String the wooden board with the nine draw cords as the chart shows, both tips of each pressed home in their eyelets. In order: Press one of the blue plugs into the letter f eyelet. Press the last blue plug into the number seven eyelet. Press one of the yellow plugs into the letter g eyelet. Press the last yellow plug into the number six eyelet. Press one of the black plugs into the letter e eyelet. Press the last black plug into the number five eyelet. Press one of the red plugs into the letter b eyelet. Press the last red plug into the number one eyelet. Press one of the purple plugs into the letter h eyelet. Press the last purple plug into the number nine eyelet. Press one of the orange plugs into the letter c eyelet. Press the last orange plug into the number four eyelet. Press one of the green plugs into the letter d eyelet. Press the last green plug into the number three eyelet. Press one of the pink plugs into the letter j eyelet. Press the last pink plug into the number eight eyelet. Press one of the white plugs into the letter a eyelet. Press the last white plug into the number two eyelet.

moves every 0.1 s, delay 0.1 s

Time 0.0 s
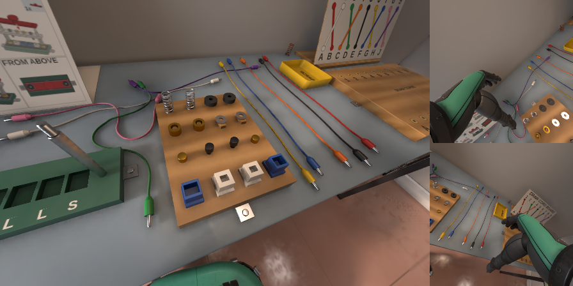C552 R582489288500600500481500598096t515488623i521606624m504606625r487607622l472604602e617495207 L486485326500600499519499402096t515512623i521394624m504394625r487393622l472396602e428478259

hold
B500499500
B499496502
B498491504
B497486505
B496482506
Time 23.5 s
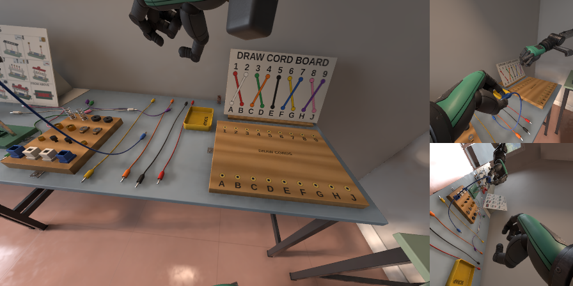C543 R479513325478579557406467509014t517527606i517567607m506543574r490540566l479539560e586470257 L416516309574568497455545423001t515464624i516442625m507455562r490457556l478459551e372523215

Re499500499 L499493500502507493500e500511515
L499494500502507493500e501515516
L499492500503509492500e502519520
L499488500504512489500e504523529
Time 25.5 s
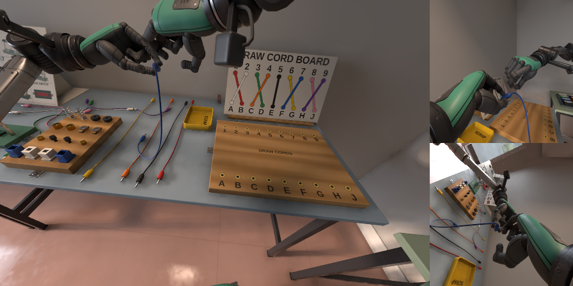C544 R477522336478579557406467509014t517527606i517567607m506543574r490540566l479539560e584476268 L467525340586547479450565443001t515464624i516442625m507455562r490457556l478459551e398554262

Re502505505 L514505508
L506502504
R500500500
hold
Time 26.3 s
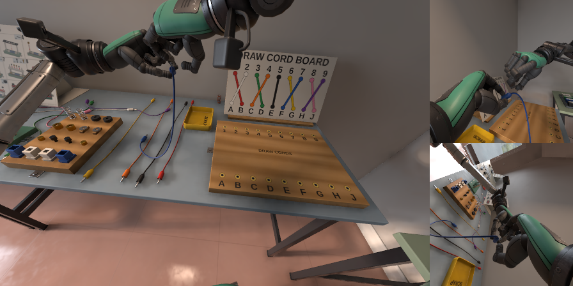C544 R477522337478579557406467509014t517527606i517567607m506543574r490540566l479539560e584477270 L473527343586547480451565443001t515464624i516442625m507455562r490457556l478459551e402554266

hold
hold
hold
hold
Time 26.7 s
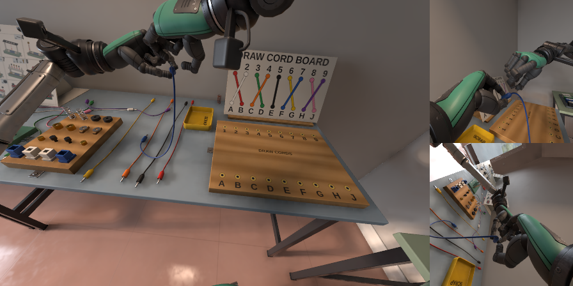C544 R477522337478579557406467509014t517527606i517567607m506543574r490540566l479539560e584477270 L473527343586547480451565443001t515464624i516442625m507455562r490457556l478459551e402554266

hold
hold
hold
hold
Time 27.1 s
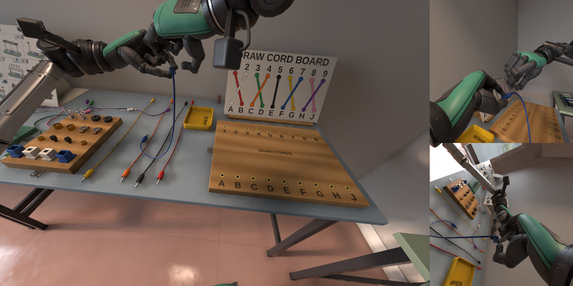C544 R477522337478579557406467509014t517527606i517567607m506543574r490540566l479539560e584477270 L473527343586547480451565443001t515464624i516442625m507455562r490457556l478459551e402554266

hold
hold
hold
hold
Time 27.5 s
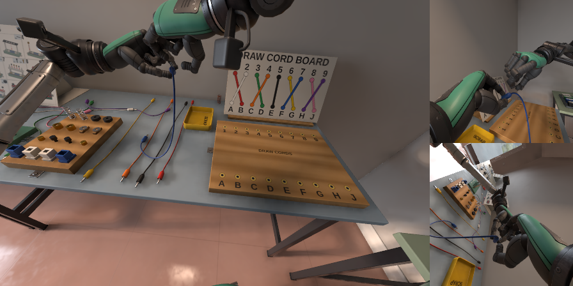C544 R477522337478579557406467509014t517527606i517567607m506543574r490540566l479539560e584477270 L473527343586547480451565443001t515464624i516442625m507455562r490457556l478459551e402554266

R498502502501501500500e496498500
R496505504501502501500e493496500
R494507506502503502500e493500505 Lt503488496
R493509507502504503500e497507512
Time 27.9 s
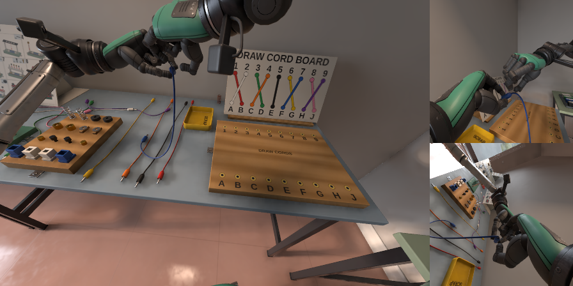C544 R476523338478578558407466510014t517527606i517567607m506543574r490540566l479539560e583476270 L473527343586547480451565443001t515464624i516442625m507455562r490457556l478459551e402554266

R494509507501506506500e505519521
R496507506500507509500e512529525
R499504505500506509500e512528521
R500502504500505507500e508521514
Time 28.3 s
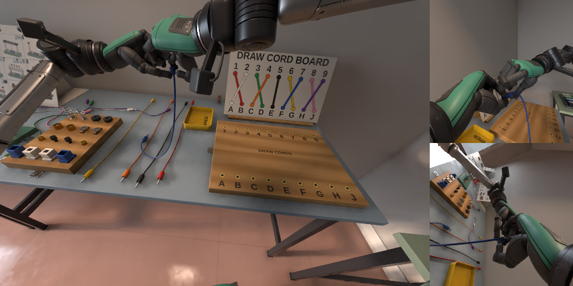C544 R473527341476576561411457518014t517527606i517567607m506543574r490540566l479539560e584483278 L473527343586547480451565443001t517464624i516442625m507455562r490457556l478459551e402554266

hold
hold
hold
Rt500503500i500498500
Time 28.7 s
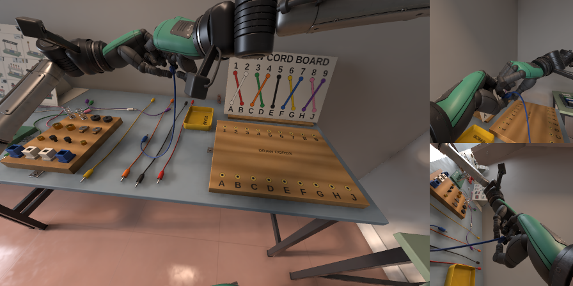C544 R473527342475574562414454521014t517527606i517567607m506543574r490540566l479539560e586489282 L473527343586547480451565443001t517464624i516442625m507455562r490457556l478459551e402554266

Rt500505500i500495500 Lt500488496
hold
Ri500495500
Ri500495500
Rt500502500i500495500
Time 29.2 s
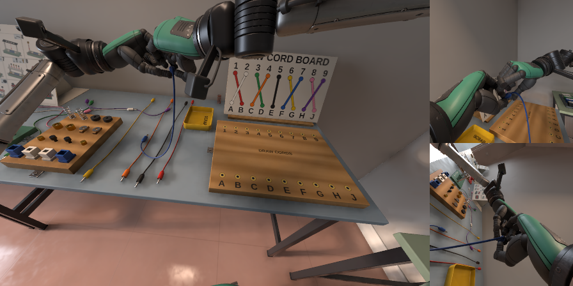C544 R473527342475574562414454521007t517531606i518563608m506543574r490540566l479539560e586489282 L473527343586547480451565443001t516464624i516442625m507455562r490457556l478459551e402554266

Rt500497500i501495500
Ri501495500
Ri501495500
Ri500495500
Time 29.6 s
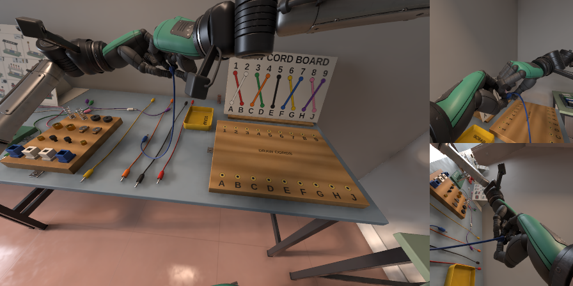C544 R473527342475574562414454521006t517530606i519557608m506543574r490540566l479539560e586489282 L473527343586547480451565443001t516464624i516442625m507455562r490457556l478459551e402554266

Rt500502499i500498498
Rt501506498i501495496m500500498r500500497l500500498
Rt500503500i500499499m500500501r500500499l501500500
Rt500501499i501495498m500500499
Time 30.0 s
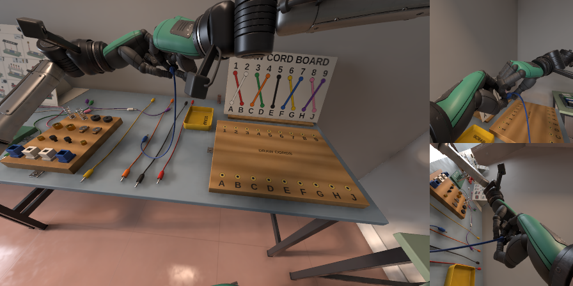C544 R473527342475574562414454521004t518531606i519555608m506543574r490540566l478539559e586488282 L473527343586547480451565443001t516464624i516442625m507455562r490457556l478459551e402554266

Rt500504498i502491496m500500497r500500498l500500498
Rt500507497i502489494r500500497l500500497
Rt501507497m500500497r500500497
Rt501507496i502488493m500500497r500500497l501501498
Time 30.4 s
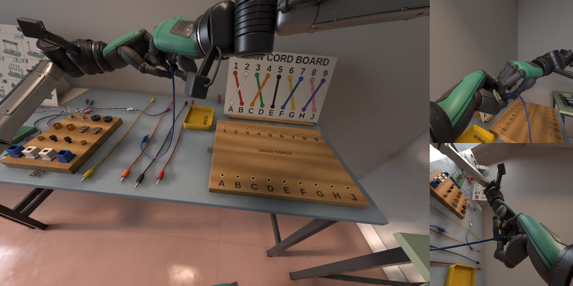C544 R473527342475574562414454521002t518532606i519556609m506543571r490540563l479540557e586488281 L473527343586547480451565443001t515464624i516442625m507455562r490457556l478459551e402554266

Rm500500497r500500497l501501498
Rm500500497l500501498
Rm500500497r500501497l500500498
hold
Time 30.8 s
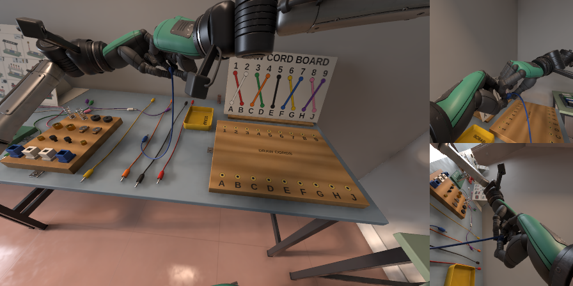C544 R473527342475574562414454521002t518533606i519556609m506544567r490540560l479541555e586488281 L473527343586547480451565443001t515464624i516442625m507455562r490457556l478459551e402554266

Rm500500497r500501498l500501498
Lt502493498i501506498
Rt500506496m500501498r499501498l500501498 Lt500499500i500501500
Lt500501500i500499500
Lt500501500i500498500
Lt501501500i500498500
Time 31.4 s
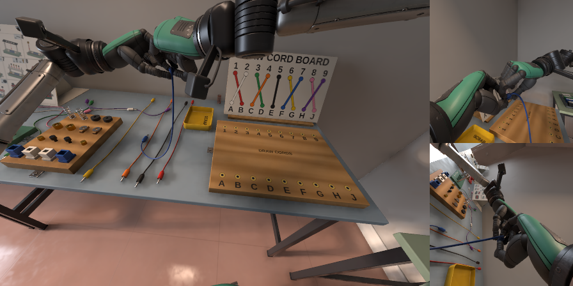C544 R473527342475575562414454521002t518533607i519556609m506544563r490542556l478542551e586489281 L473527343586547480451565443003t515467625i516441626m507455562r490457556l478459551e402554266

Lt500502500i499497500
Lt500505500i499494500m500501503r500501502l500501501
Lt500505500m500501504r500501504l500501503
Lt500503500m500501508r500503505l501502506
Lr500501506
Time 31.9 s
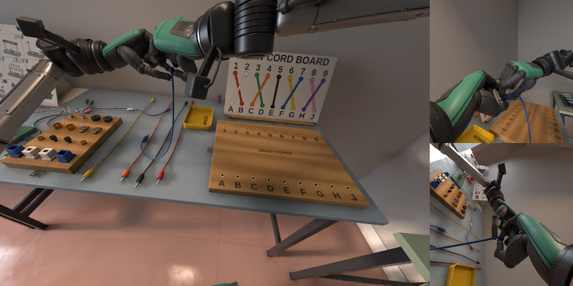C544 R473527342475574562414454521002t518533607i519556609m506545563r490542556l478542551e586489282 L473527343586547480451565443010t515471625i515435625m507456565r490458558l478459552e402554266

Ll500500503
Lm500500502r500499503l500500503
Lm500500502r500500502l500500502
L500500501m499500502
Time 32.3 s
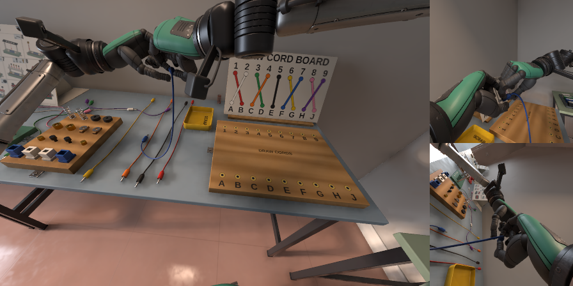C544 R473527342475574562414454521002t518533607i519556609m506545563r490542556l478542551e586489282 L473527343586547480451565443012t515472625i515434626m507457571r490459564l479461558e402554266

L499502504m499500502r500501501l500500501
L499506509
L497509514r500500501
L493509519
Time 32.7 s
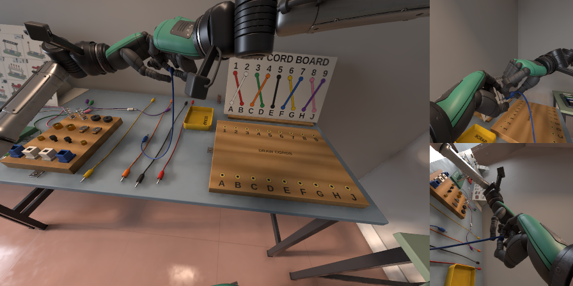C544 R473527342475574562414454521002t518533607i519556609m506545563r490542556l478542551e586489282 L472529346586547480451565443012t515472625i515434626m506457573r490460566l478461559e404554267

L490507519
L489502514
L491499507
L495498502
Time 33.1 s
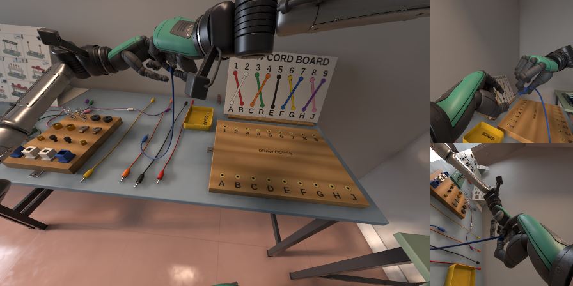C544 R473527342475574562414454521002t518533607i519556609m506545563r490542556l478542551e586489281 L468531353586547479451566443012t515472625i515434626m506457574r490460566l478461560e409551272

hold
hold
L495497501
R501500500 L489495502
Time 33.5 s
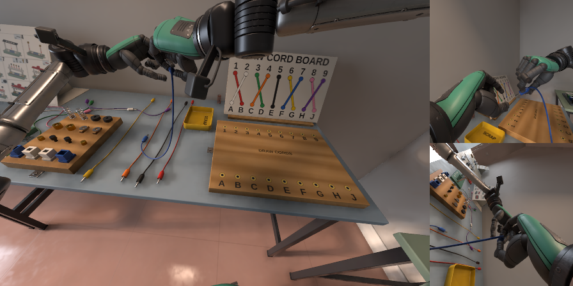C544 R473527342475574562414454521002t518533607i519556609m506545563r490542556l478542551e586489282 L467531353586547480451565443012t515472625i515434626m506457574r490460566l478461560e409550272

R505500499497501500500 L484495503500499503500
R511500497493502500500e507499494 L481498503500498507500
R520501496488502500500e513500490 L480506500501496513500
R529502495483503500500e517498485 L482515499501494519500
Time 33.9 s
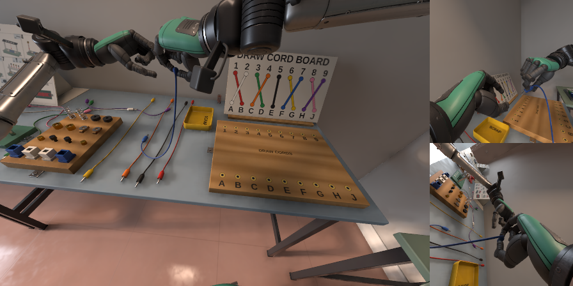C544 R477528341476579557414455526002t518533607i519556609m506545563r490542556l478542551e588488280 L459530355583553482448562442012t515472625i515434626m506457574r490460566l478461560e408546272

R535501494479505500500e521503485 L486523497501493523500
R539502492475505499500 L489527495501492526500
R540504492474505499500 L491531495501491527500e478493484
R540504492474504500500 L491530496502491527500e481490485
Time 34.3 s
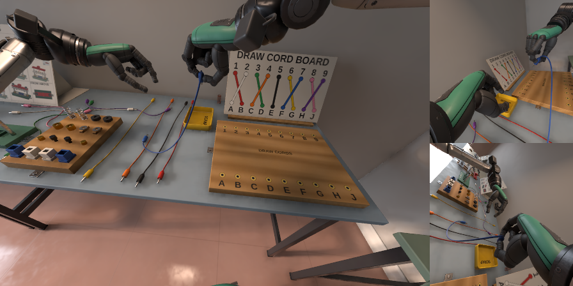C544 R493529338479593530417467544002t518533607i519556609m506545563r490542556l478542551e597491275 L453542353561579490436542436012t515472625i515434626m506457574r490460566l478461560e400543268

R541504492474505499500 L491531496501491527500e485491487
R541504492474505499500 L491531496501491526500e488492490
R538504493476504499500 L491532496501492525500e491493492
R533503495479504499500 L492531497501493523500
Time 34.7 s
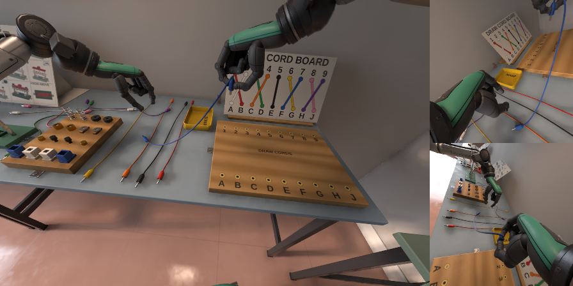C543 R510531333480598496420486559002t518533607i519556609m506545563r490542556l478542551e605499272 L447557352526597497433516427012t515472625i515434626m506457574r490460566l478461560e393540262

R524503496484503499500 L495529497501495519500
R516503497489502499500 L496525497501496513500
L498517499501498507500
R502500500 L499511500500499503500
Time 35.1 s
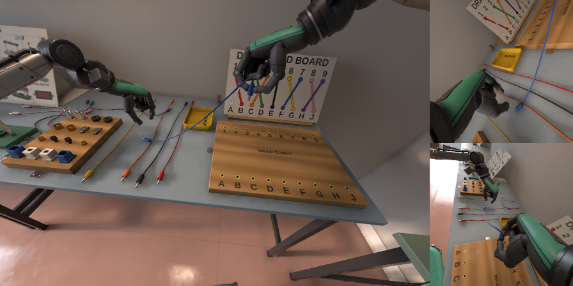C543 R519532331480595477422499563002t518533607i519556609m506545563r490542556l478542551e608503271 L444569351501600500437501423012t515472625i515434626m506457574r490460566l478461560e391539260

L500505500
hold
hold
hold
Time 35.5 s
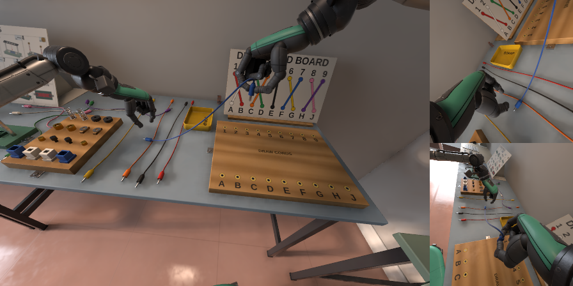C543 R519532331480595476422500563002t518533607i519556609m506545563r490542556l478542551e608503271 L443571351500600500437500422012t515472625i515434626m506457574r490460566l478461560e391540260

hold
hold
hold
hold
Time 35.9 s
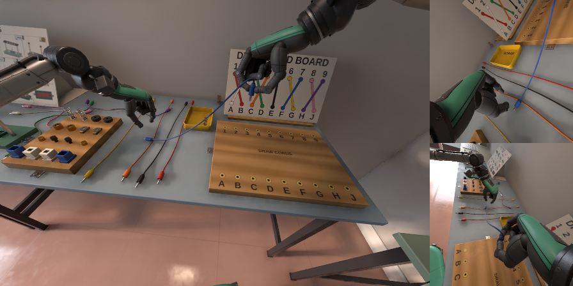C543 R519532331480595476422500563002t518533607i519556609m506545563r490542556l478542551e608502271 L444571351500600500437500422012t515472625i515434626m506457574r490460566l478461560e391540260

hold
hold
hold
hold
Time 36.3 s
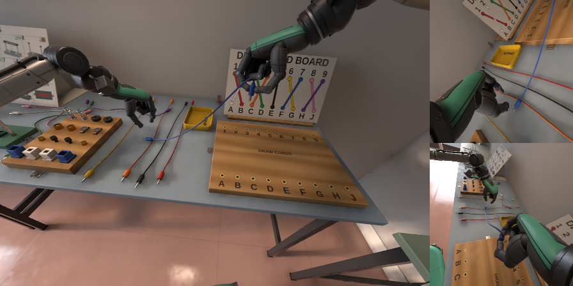C543 R519532331480595476422500563002t518533607i519556609m506545563r490542556l478542551e608502271 L444571351500600500437500422012t515472625i515434626m506457574r490460566l478461560e391540260

hold
hold
hold
hold
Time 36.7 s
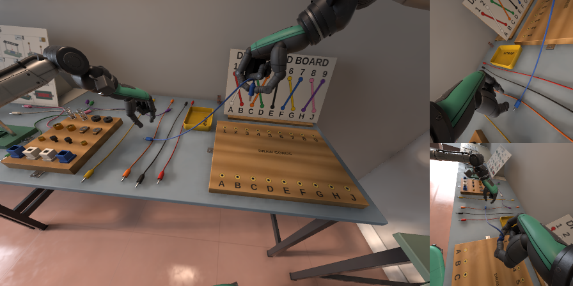C543 R519532331480595476422500563002t518533607i519556609m506545563r490542556l478542551e608502271 L444571351500600500437500422012t515472625i515434626m506457574r490460566l478461560e391540260

hold
hold
hold
hold
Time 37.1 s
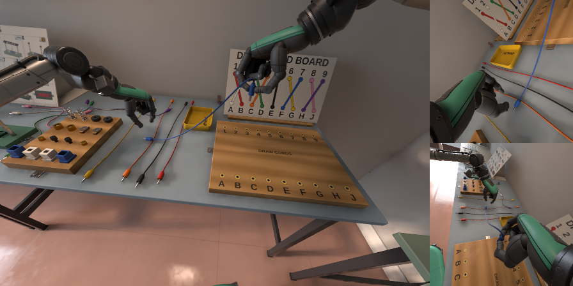C543 R519532331480595476422500563002t518533607i519556609m506545563r490542556l478542551e608502271 L444571351500600500437500422012t515472625i515434626m506457574r490460566l478461560e391540260

hold
hold
hold
hold
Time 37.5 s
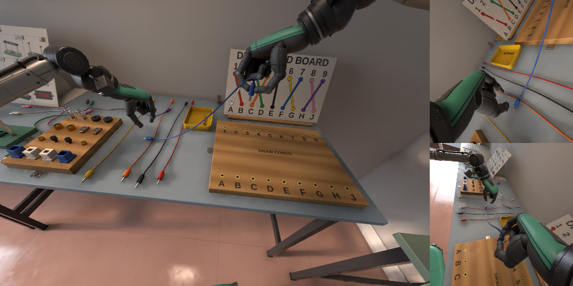C543 R519532331480595476422500563002t518533607i519556609m506545563r490542556l478542551e608502271 L444571351500600500437500422012t515472625i515434626m506457574r490460566l478461560e391540260

hold
hold
L500503499500496500500
Rt499506497i502487492r500501500 L499506498500491500500
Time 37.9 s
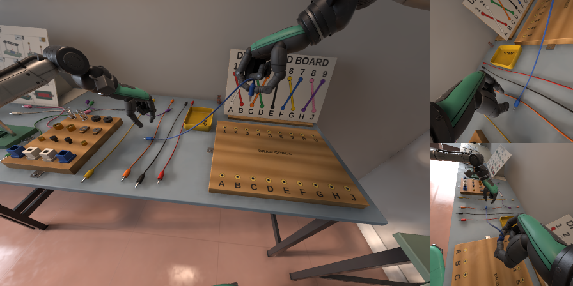C543 R519532331480595476422500563002t518533607i519556609m506545563r490542556l478542551e608502271 L444571351500600500438500422012t515472625i515434626m506457574r490460566l478461560e391540260

L498510497500485500500
L498514496500480500500
L498515496500477500500e494500493
L498515496500478500500
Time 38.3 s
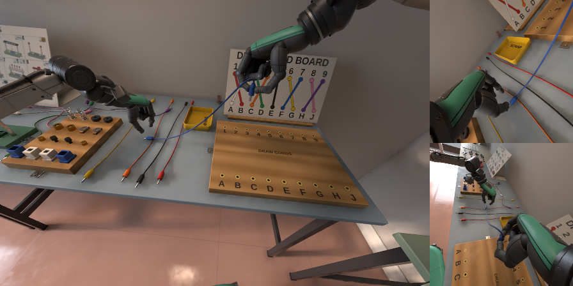C543 R519532331480595476422500563002t518533607i518556609m506545563r490543556l478542551e608502271 L443577350500600499459500409012t515472625i515434626m506457574r490460566l478461560e389541258

L498514497500481500500
L499515497500484500500
L499513498500490500500
L500512499
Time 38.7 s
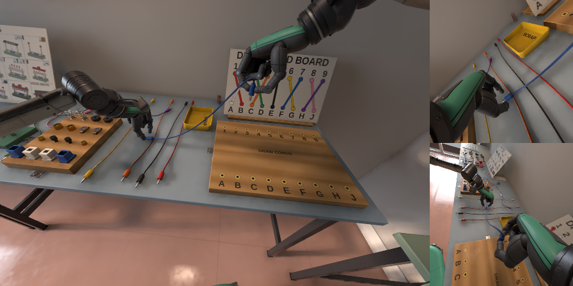C543 R519532331480595476422500563002t518533607i518556609m506545563r490543556l478542551e608502271 L442583348500600499485500401012t515472625i515434626m506457574r490460566l478461560e388542256

L500509500
L500506500
hold
Lt500496500i500503500
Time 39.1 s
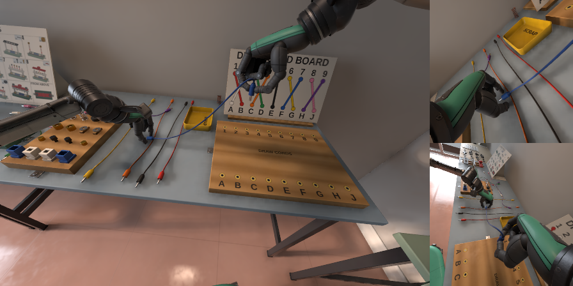C543 R519532331480595476422500563002t518533607i518556609m506545563r490543556l478542551e608502271 L442586349500600500486500401012t515472625i515434626m506457574r490460566l478461560e388543256

Lt500494500i500505500
Li500506500
Lt500494500i500506500
Lt501494500i501506500
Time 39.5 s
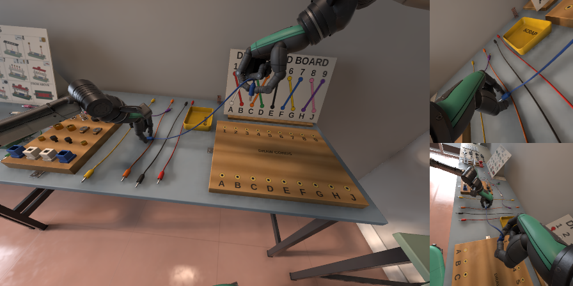C543 R519532331480595476422500563002t518533607i518556609m506545563r490543556l478542551e608502271 L442586348500600499486500401004t515468625i515439626m506457574r490460566l478461560e388544256

Lt500494500i501506500
Lt501496499i501504499
L500502500t501492497i501508497m500500499r500500498l501500499
Lt501488495i502512495m501500497r500500497l501500497
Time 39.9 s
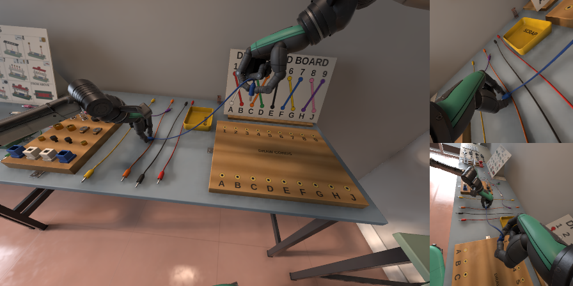C543 R519532331480595476422500563002t518533607i518556609m506545563r490543556l478542551e608502271 L442586349500600500486500401001t515465625i516441626m506457574r490460566l478461560e388543256

Li502512495r500500497
Lt501488496m500500497r500500497l501500497
Lm500500497r500500497
Lm500500497r500500497l500500498
